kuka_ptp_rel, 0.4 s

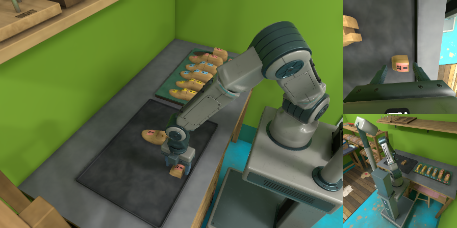R joints -63 39 -28 118 35 32 102, 397 283 37, 0 0 -100, -100 4 0, 70. Torso joints 517. Base. Camera 202 727 802, 31 -63 -71, -90 -44 0

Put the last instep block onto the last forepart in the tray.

PTP_REL {A1 0.78, A2 1.08, A3 1.07, A4 0.03, A5 0.92, A6 -1.22, A7 -0.77}
GRIP(59.6)
